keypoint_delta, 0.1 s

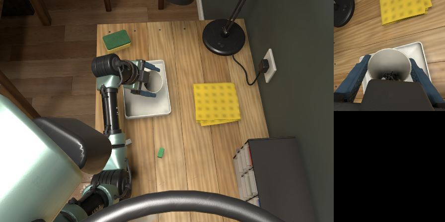R -16 897 497, 48 83 28, -14 39 -91, 72. Camera 1027, 3 91 40, 100 -3 0

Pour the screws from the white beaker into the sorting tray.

R489501524495509490480506506
